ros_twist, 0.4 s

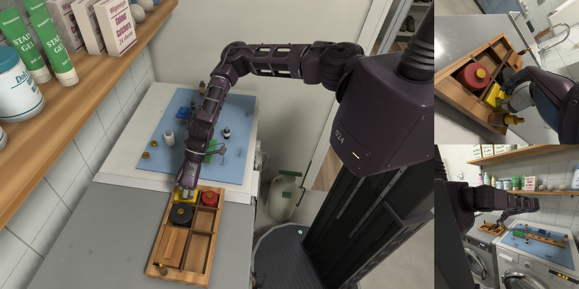R 483 -149 908, 19 -7 -98, 45 89 2, 14, tips 12 24 104, 20 50 106, 5 51 105, -8 36 47, -18 35 43. Base. Camera 520 323 1603, -18 -67 -72, -96 27 -1

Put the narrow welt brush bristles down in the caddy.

twist: {linear: {x: -0.004, y: -0.005, z: 0.080}, angular: {x: 0.00, y: 0.00, z: -0.07}}
gripper: {position: 0.034}
thumb: {thumb_x: -0.001, thumb_y: -0.027, thumb_z: -0.002}
index: {index_x: 0.000, index_y: 0.031, index_z: -0.003}
middle: {middle_x: 0.000, middle_y: 0.028, middle_z: -0.003}
ring: {ring_x: 0.000, ring_y: -0.008, ring_z: 0.008}
little: {little_x: -0.001, little_y: -0.001, little_z: 0.008}
cmd_vel: {linear: {x: 0.000, y: 0.000}, angular: {z: 0.000}}
